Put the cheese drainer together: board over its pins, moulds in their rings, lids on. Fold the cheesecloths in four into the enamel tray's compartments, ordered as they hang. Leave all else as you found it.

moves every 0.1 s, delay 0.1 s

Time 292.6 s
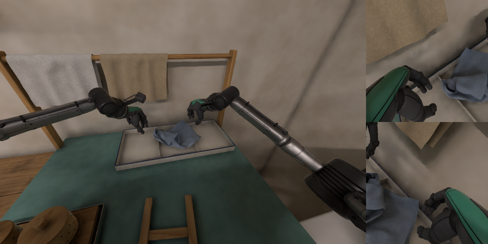C533 R514581379488597523452474584031t515524625i524570626m507569625r490541566l479539560e586567288 L457584365525597506505505400030t515475624i523431626m506431625r490460566l479461560e393540270 E494526

R501499500500501500500
hold
L500500500
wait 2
R501500499 L501499500500499500500
R502500499
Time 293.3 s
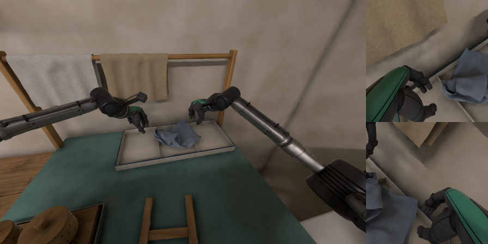C533 R515581379488597523454474585031t515524625i524570626m507569625r490541566l479539560e587567288 L458584365525597506505505400030t515475624i523431626m506431625r490460566l479461560e394540271 E494526

R505500499499500500500 L504499498500497500500
R508499499499501500500 L507499497501495500500
R513498499498502499500 L512499496502492501500
R517497499498503499500 L516499495502489502500
R521496499498503499500 L521499493502486502500
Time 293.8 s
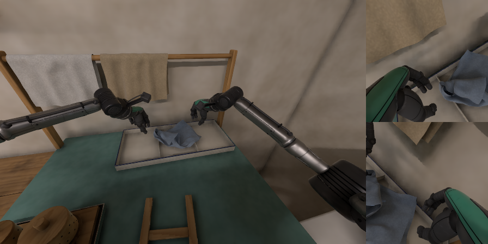C533 R518581378489597522455476586031t515524625i524570626m507569625r490541566l479539560e589567287 L461584365524597509513506401030t515475624i523431626m506431625r490460566l479461560e395540272 E494526

R523497499497503499500 L522500493502485502500
R523498499497503499500 L523500493503485502500
R523498499497503498500 L523501493502485502500e522496516
R521498499498503498500 L522501494502484502500
R520497499498504499500 L522502496502484502500
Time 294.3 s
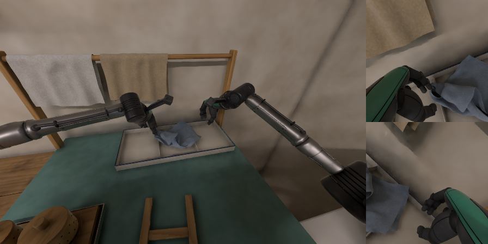C533 R529580378492598518459480589031t515524625i524570626m507569625r490541566l479539560e593565285 L471584362518597519537511408030t515475624i523431626m506431625r490460566l479461560e402539278 E494526

R516499498497504499500 L522507496502484503500
R514499499498504499500 L522511497501484503500
R512500499498503499500 L521513498501485502500
R511500499498503499500 L520514499501485501500
R509500499499503500500 L517514498500486501500e532505511
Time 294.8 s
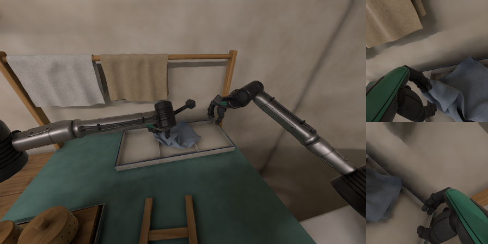C533 R537579377494599515465484592031t515524625i524570626m507569625r490541566l479539560e596564283 L481587361509597525558515420030t515475624i523431626m506431625r490460566l479461560e418541286 E494526

R507499500499503500500 L514514499500489502500
R505500500 L508513501501492501500
R503498500500502500500 L504514502501495501500
R501500499500501499500 L499513502500497500500
L498512501
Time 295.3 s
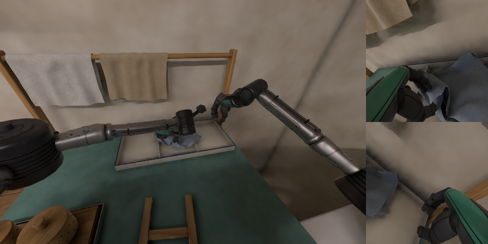C533 R541579377495599513469486594031t515524625i524570626m507569625r490541566l479539560e597563283 L487594361502596527573517434030t515475624i523431626m506431625r490460566l479461560e430543290 E494526

L497509501
L498507502
R500499500 L499504502
hold
hold
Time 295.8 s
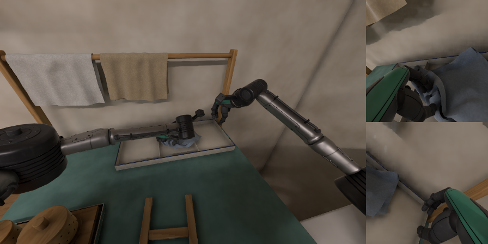C533 R541579377496599513469486594031t515524625i524570626m507569625r490541566l479539560e597563283 L487599362502596527573517434030t515475624i523431626m506431625r490460566l479461560e431546290 E494526

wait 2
L499499500499500499500
L499498500497500496500
L498497501493499492500
L497497502489499488500
L497496503487499486500
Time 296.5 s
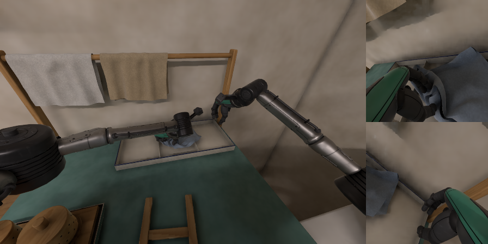C533 R541579377496599513469486594031t515524625i524570626m507569625r490541566l479539560e597563283 L486598362507597522574510434030t515475624i523431626m506431625r490460566l479461560e429546289 E494526

R500500500 L498495502488500487500
L498496501491500490500e495497499
L499498500495500494500
L499498500497499497500
L500499500
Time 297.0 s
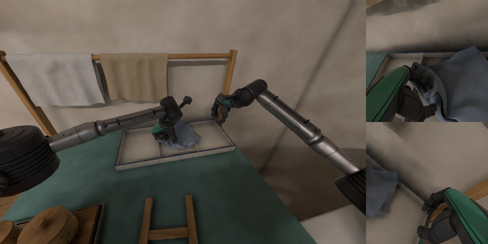C533 R541579377496599513469486594031t515524625i524570626m507569625r490541566l479539560e597563283 L486597362525597505574484435030t515475624i523431626m506431625r490460566l479461560e426546289 E494526

hold
hold
hold
L499500500t500495500i500506500m500505500
L498500501
L497501501501501500500t500495500i500507500m500505500
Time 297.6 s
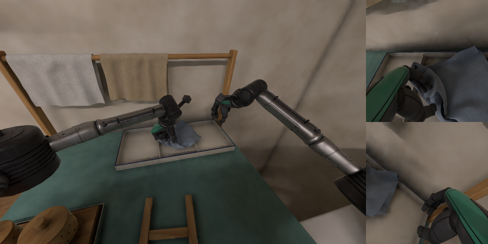C533 R541579377496599513469486594031t515524625i524570626m507569625r490541566l479539560e597563283 L486597362526596504575483436028t515475624i523432626m506431625r490460566l479461560e426546289 E494526

L496501501t500496500m500505500
L497502500502499503500t500497500
L498503500504497507500i500503499m500502499r500500499
L501504499506496510500t500493498i500506498m500503498r500500498l500500498
L503504498507496511500t501488496i499509497m500506497r500500497
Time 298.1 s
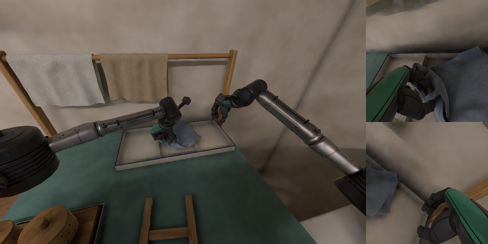C533 R541579377496599513469486594031t515524625i524570626m507569625r490541566l479539560e598563283 L485598363524597506575486436015t515469624i523439626m506439625r490460566l479461560e426546289 E494526

L503503498506497509500t501488496i499507498r500500497l501500497
L502502498504498507500r500500497
Lt500497499m500501500r500500497l501499497
Lt500499500i500501500m500500501r500500497
L500500500t500501501m500499501r500500497l500500498
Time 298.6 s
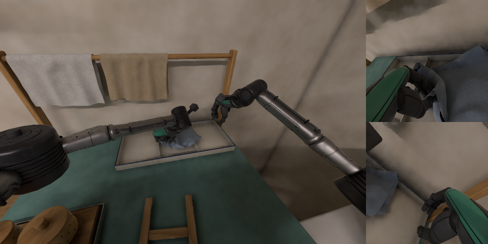C533 R541579377496599513469486594031t515524625i524570626m507569625r490541566l479539560e597563283 L485600362508598516579504439000t516459622i523446624m506444623r490460562l479461556e431546290 E494526

Lt500502501i500500501m500499501r500500497l500500498
Lt499503501r499499498l500499498
Lt499503501m500499501r499498500l500499500
Lr499499502l500500502
Lt500502501i500499500r500500503
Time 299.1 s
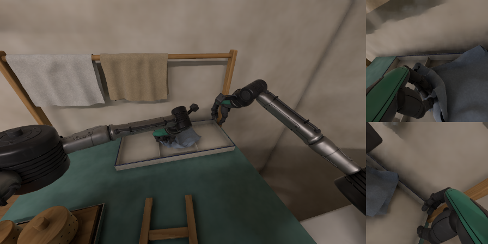C533 R541579377496599513469486594031t515524625i524570626m507569625r490541566l479539560e597563283 L485600362508598516579504439004t515463623i523446625m506442624r490459559l479459553e431546290 E494526

Lt500499500i500501500m500501500l500501503
Lt501494498i500503499m500503499l501500501
Lt501489496i499506498m500506498r500499498l501500499
Lt501490497l501499498
Lr500500497l500500498
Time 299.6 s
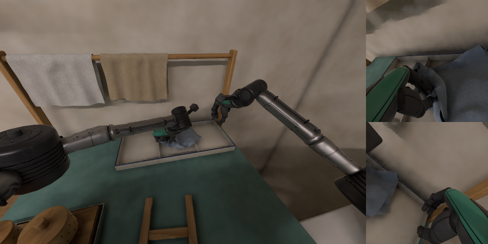C533 R541579377496599513469486594031t515524625i524570626m507569625r490541566l479539560e597563283 L485600362508598516579504439000t516460622i523447624m506445624r490459560l479460555e431546290 E494526

Lr500499497l500500498
Lt501491497i499505498l500500498
Li499506498m499504498r500499498l500499498
Lr500499498
Ll500499499
hold
L500499500
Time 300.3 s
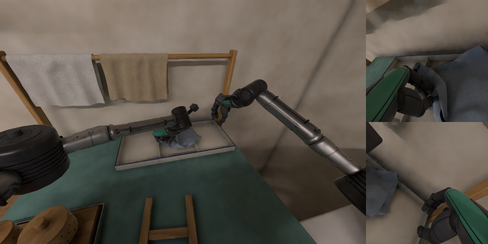C533 R541579377496599513469486594031t515524625i524570626m507569625r490541566l479539560e597563283 L485600362508598516579504439000t516460623i523447625m506446624r490457556l478458551e431546290 E494526

L500498500500501500500
L499495499500502500500
L498492498500504500500
R499499499 L497489498500506500500
R498499499 L496486497500509500500
R497499499499500500500 L495484496499511500500
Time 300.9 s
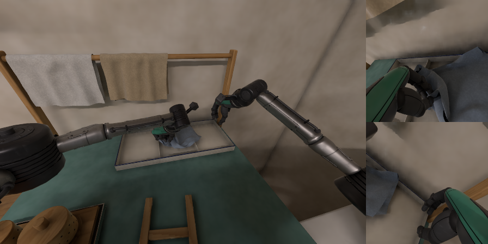C533 R541579377496599513469486594031t515524625i524570626m507569625r490541566l479539560e597563283 L484597362509598516576504435000t516459623i523447625m506446624r490457556l478458551e428545289 E494526

R496499498 L493484496499514499500m500503499
R495499497499500500500 L492485496499516498500e474490492
R495500496499500500500 L491485496500517498500
R494500496498500500500 L491485496500517499500
R494500495 L491485495499517499500
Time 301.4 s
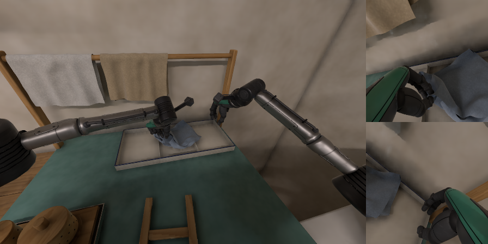C533 R539579376496599512469488594031t515524625i524570626m507569625r490541566l479539560e597563283 L481589360514598512558502419000t516460623i523447625m506446624r490457556l478458551e417541286 E494526

R494499496499501499500 L490485495499518498500
R495499496499501499500 L491486496500517498500
R495499497498500500500 L492488496500515498500
R496500497 L494491496500512499500
R497500498499500500500 L495492497500509499500
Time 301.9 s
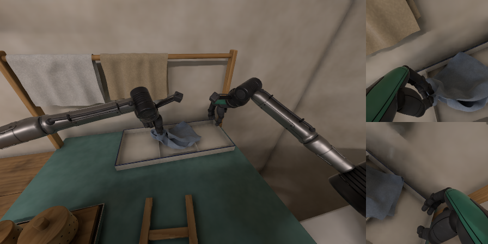C533 R537579374497600509470490595031t515524625i524570626m507569625r490541566l479539560e595563285 L477583357519598507532501405000t516460623i523447625m506446624r490457556l478458551e406539280 E494526

L497495498500506500500
L499497499499503500500
L499499500
hold
hold
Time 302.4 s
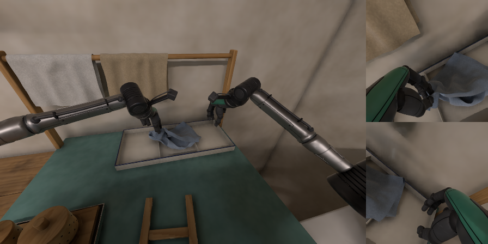C533 R536579373497600508470491595031t515524625i524570626m507569625r490541566l479539560e595563285 L476580356520598504523500403000t516459623i523447625m506446624r490457556l478458551e403539278 E494526

L500500500
hold
R500500499
Rt500502500i500499500
R499499499t500507498i499496499m500498499r500500499l500500499
R497499499t500502500i500499500m499500500r500499500l500500499 L500498499
R494500497499499501500t500506499i499497500m500497500r500500499 L500496499500501499500
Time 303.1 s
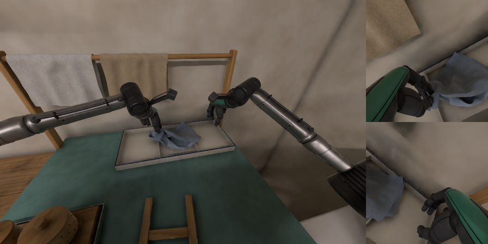C533 R536579373497600508470491595028t515526624i524568625m507569625r490541566l479539560e595563285 L475580357520598504523500403000t516459623i523447625m506446624r490457556l478458551e403539278 E494526

R490502494497499503500t501509498i499496499m500496499r500500497l500500498 L499492498
R485503491496499505500t500498500i500499500m500499500r500500501l500500501e498501501 L498489498501502498500e495494496
R480504489496498505500i501502500r500500501e497501501 L498487497501502498500
R478503488495498506500i501503501 L498486497501503498500
R477504488495498507500 L499484496500503498500
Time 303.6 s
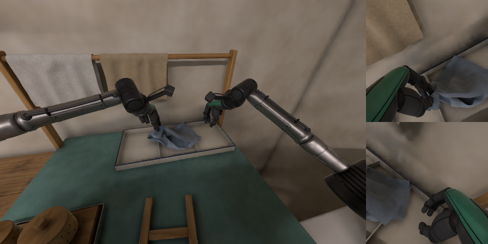C533 R530580370491600504468494595022t515529623i523566625m506567625r490540566l479539559e594564285 L475577356522597505521500402000t516459623i523447625m506446624r490457556l478458551e401537277 E494526

R477505489494498507500 L499484497500503498500
R478505489495497507500 L500485497500503498500
R479504490495498506500 L500486497500503498500
R483503491496498505500 L500487497500502498500
R487502493497499504500 L500491497500501498500
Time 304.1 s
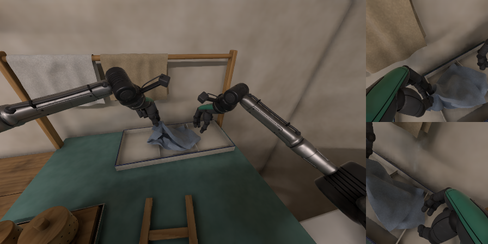C533 R518583364480598494465498594026t515526624i524567626m506567625r490540566l479539560e590567286 L475569354526597504516500401000t516459623i523447625m506446624r490457556l478458551e399536275 E494526

R491501496498499503500 L500494498
R495501498 L500497499
L500498500500501500500
hold
hold
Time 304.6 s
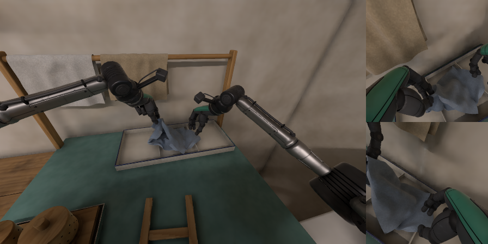C533 R514583362476597491464500593026t515526624i524567626m506567625r490540566l479539560e589568287 L475567354527596504514500401000t516459623i523447625m506446624r490457556l478458551e398535275 E494526

hold
hold
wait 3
R499500499t500498501i500502500m500502501
R499500499500499500500t500496501i500504500m500504501
R498500498500496500500m500504500 L499501499
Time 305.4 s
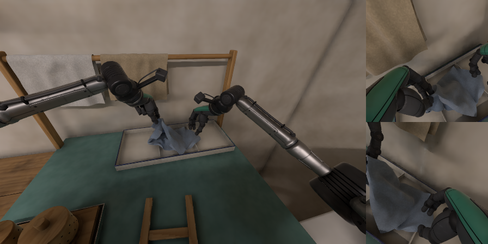C533 R514583362476597491464500593027t515526624i524568626m506568625r490540566l479539560e589568287 L475567354527596503514500401000t516459623i523447625m506446624r490457556l478458551e398535275 E494526

R497500497501493500500t500498500
R495500495502489500500 L498501499
R494501493503485499500 L497501499501500500500
R494501492503482499500 L497502499
R493502492503481499500 L498502499
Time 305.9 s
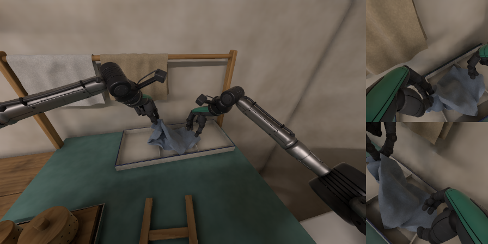C533 R512584360478597490451498587034t515522625i524571626m506572625r490540566l479539560e588568287 L474567354527596504514500401000t516459623i523447625m506446624r490457556l478458551e398536274 E494526

R493502492502481499500 L498502499
R493502492502481499500 L497501499
R493501491503480499500 L496501499
R494502491503480500500 L497501499
R494502491503481500500 L497501498
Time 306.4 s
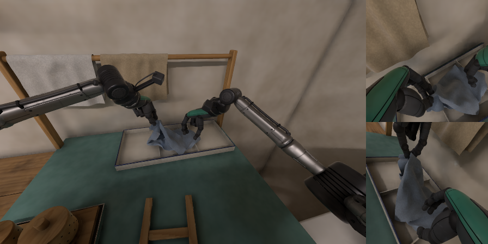C533 R509585356484598488424496565034t515522625i524571626m506572625r490540566l479539560e586569288 L473568353527596504514500401000t516459623i523447625m506446624r490457556l478458551e396536273 E494526

R494502492503481499500 L498502498
R493503492503481499500 L497502499
R492505492502480499500 L497503499
R492508492502480499500 L496504498
R492510493502481499500 L496505497
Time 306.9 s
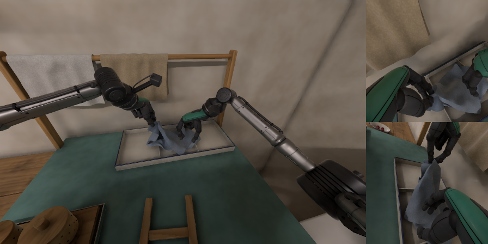C533 R505587352489599488407494536034t515522625i524571626m506572625r490540566l479539560e582569290 L471569353527596504514500401000t516459623i523447625m506446624r490457556l478458551e395537272 E494526

R491512494502482500500 L495506498
R491514495502483500500 L495507498
R493516495502486500500 L496508498
R494516496501490500500 L497508498
R496516496500494500500 L498507499
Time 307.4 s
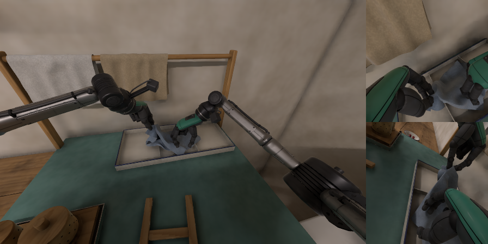C533 R502593349494599490400494506034t515522625i524571626m506572625r490540566l479539560e576570292 L469573352527596504514500401000t516459623i523447625m506446624r490457556l478458551e393538270 E494526

R497514497500497499500 L499506499
R498511498 L499504499
R499507500 L499503499
R500504500
R500502500 L500501500
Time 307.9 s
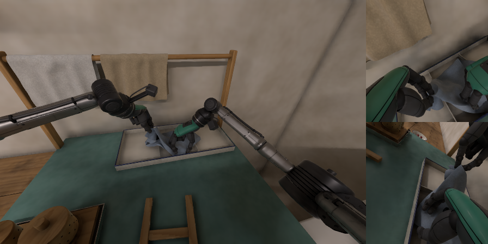C533 R500600348495599489400495500034t515522625i524571626m506572625r490540566l479539560e574572291 L468576351527596504514500401000t516459623i523447625m506446624r490457556l478458551e393540270 E494526

hold
R500500500
hold
hold
R500500500501500500500
R500501500501500499500
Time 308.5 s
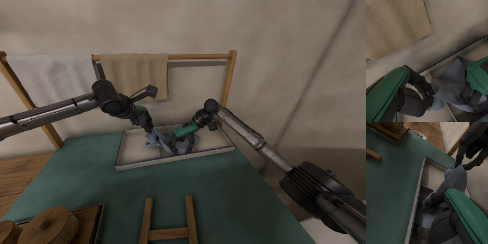C533 R500600348495599489400495500034t515522625i524571626m506572625r490540566l479539560e574572291 L468576351527596504514500401000t516459623i523447625m506446624r490457556l478458551e393540270 E494526

R500503500502499498500
R500503500503498497500
R500503500503499497500
R500502500502499497500
hold
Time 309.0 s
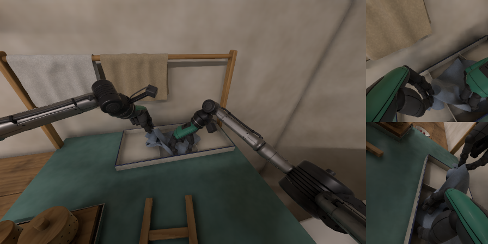C533 R500602348499600493400499499034t515522625i524571626m506571625r490540566l479539560e574572291 L468576351527596504514500401000t516459623i523447625m506446624r490457556l478458551e393540270 E494526

Rm500500501
R501502500
hold
R501502500
Rm501500501
L500500500
Rt500506500i500494500m500495501
Rm500495500
Rt500506500i500494500m499495500
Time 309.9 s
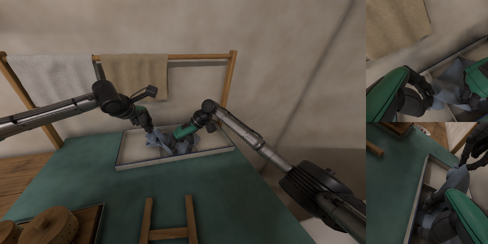C533 R500602348499600494400499498032t515523625i524571626m507570625r490540566l479539560e574571291 L468576351527596504514500401000t516459623i523447625m506446624r490457556l478458551e393540270 E494526

R501502500t500505500i500494500m500495500
Rt500505500i500494500m500495500
Rt500505500i500494500
Rt500505500i500493500m500496501
Rt500505500i500493500m500496501
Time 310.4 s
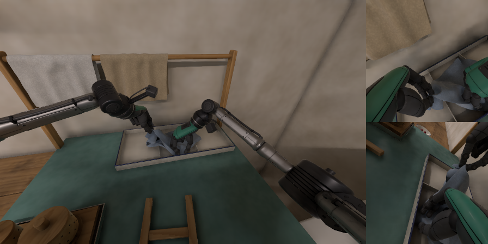C533 R500602348500600494400500498014t515532625i524561626m507562625r490540566l479539560e574571291 L468576351527596504514500401000t516459623i523447625m506447624r490457556l478458551e393540270 E494526

Rt500505499i500493499m500496500
Rt500506500i499493499m500495500 Lm500503499
Rt500505500i499493499m500495500
Rt500504500m500495500 Lt501491497
Rt500507500i500494499m500495500
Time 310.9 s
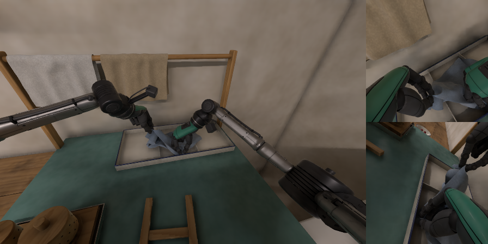C533 R500601348500600494400500498001t515538625i524552626m507556625r490540566l479539560e574571291 L468576351527596504514500401000t516459623i523447625m506447624r490457556l478458551e393540270 E494526

Rt500508499m500494500
Rt500506499 Li499507498
Rt500504498i498499499m500498499
Rt501510497i498496499m499497498r500500499l500500499 Lt501490497
Rt501515495i497495498m499495497r500500497l501500497 Lm500503498
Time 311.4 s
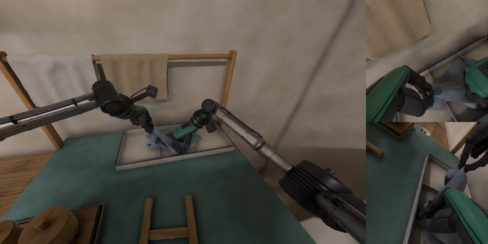C533 R500601349500600494400500498000t515538626i525550625m507552626r490540566l479539560e574571292 L468576351527596504514500401000t516460623i524447625m506447624r490457556l478458551e393540270 E494526

Rt502516495i498493498
Rr500500497 Lt500489496i498507497m500504498
Rr500500497l501500497
hold
Rr500500497 Li498508497
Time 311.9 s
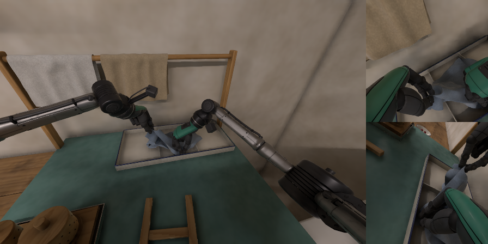C533 R500601348500600494400500498000t514539626i525550626m506552626r490540562l479539556e574571292 L468576351527596504514500401000t516459623i524447625m506447624r490457556l478458551e393540270 E494526

Rr500500497l500500498
Rl500500498 L501501500
R500500501r500501497 L503503501
R499498501l500501498 L507507502e504499504
R498496501500501500500 L509510503
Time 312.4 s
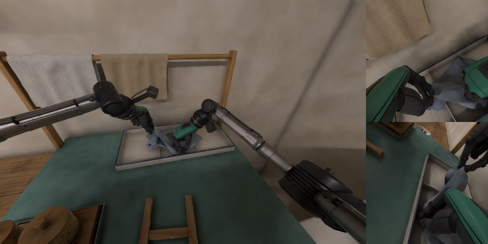C533 R500601349500600494400500498000t514540626i525549625m507552626r491540558l479539553e574571292 L469577352527596504514500401000t516459623i524447625m506447624r490457556l478458551e393540270 E494526

R498495501r499501499 L510511503
R498494500l500501499 L509510502
R499495500501500500500r499501499 L506506501
Rr500502499l500501500 L503503501
R500498500l500501500
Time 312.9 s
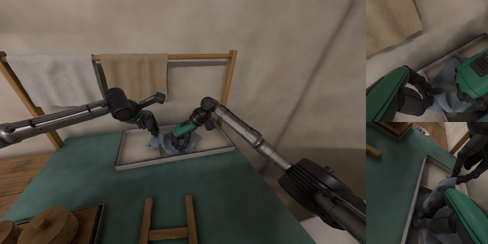C533 R499599349500600495400500499000t514540626i525549625m507552626r490542556l478541551e573571292 L473581353527596504514500401000t516459623i524447625m506447624r490457556l478458551e396541272 E494526

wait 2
L500500499
Rt502517495i497494498m499493497
Rt502519493i497493497m499492496
R500499500
R500497500t503519493i498492497 L500499500
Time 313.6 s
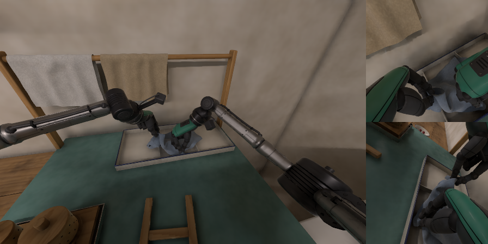C533 R499599349500600495400500499000t514540626i524550626m506552626r490543556l478542551e573570292 L473582353527596504514500401000t516459623i524447625m506447624r490457556l478458551e396541273 E494526

R500494500500501500500 L500498499
R500491500500503500500 L500497499
R501489501500504500500 L500496498
R502486502500505500500 L500495498
R503485502499506500500 L500494498
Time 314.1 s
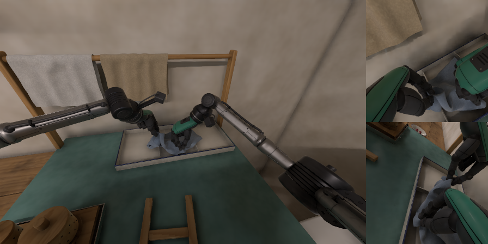C533 R499595349500600495400500503000t514540625i524549625m506552626r490543556l478542551e574570292 L473580352527596504514500401000t516459623i524447625m506447624r490457556l478458551e396541273 E494526

R505484501499508500500 L501493498500501500500
R508484501498511500500 L501493497500502500500
R510484503498513499500 L502492496500503500500
R512485504498514499500 L501492496500503500500
R511485504498515500500 L502493497500503500500
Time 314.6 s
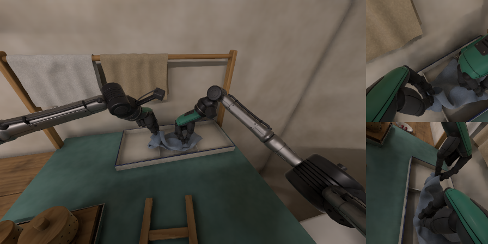C533 R503587350499600492402501520000t514540625i524549625m506552626r490543556l478542551e577567292 L474577351527596504511500401000t516459623i524447625m506447624r490457556l478458551e395540272 E494526

R511485503498516500500 L502494498500503500500
R511485504498516499500 L502493498500503500500
R511485504498516499500 L501492498500503500500
R512485504497516500500 L501492497499503500500
R511485503497515500500 L501492497
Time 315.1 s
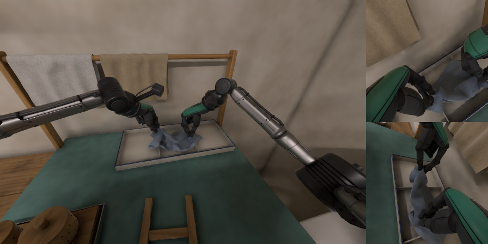C533 R508580352497599489411503546000t514540625i524549625m506552626r490543556l478542551e582565291 L474574350527596502506500400000t516459623i524447625m506447624r490457556l478458551e395539272 E494526

R511486504498514499500 L502493498500502500500
R509487503498513499500 L502494498500503500500
R508489502499510500500 L501495498
R506492501499507500500 L500496498500501500500
R503496501499504500500
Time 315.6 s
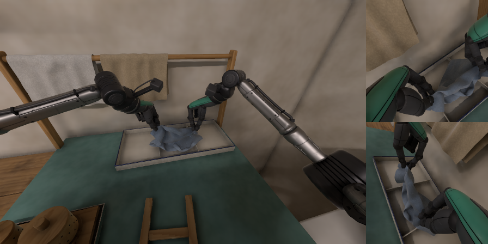C533 R513574354495599487424505564000t514540625i524549625m506552626r490543556l478542551e585563291 L475571349528596500502500400000t516459623i524447625m506447624r490457556l478458551e395538272 E494526

hold
R500500500500501500500
hold
L501499500
hold
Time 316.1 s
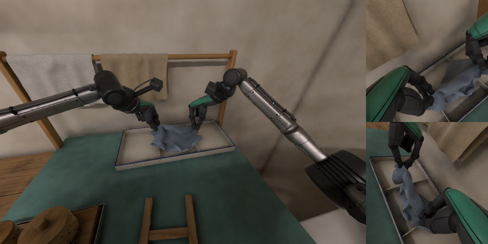C533 R514573354494599486426505567000t514540625i524549625m506552626r490543556l478542551e586562291 L475571348528596500502500400000t516459623i524447625m506447624r490457556l478458551e395538272 E494526

hold
hold
R500498500
R500496500 L500498500
R501492500500501500500 L501493499
R503487500501501500500 L502487499
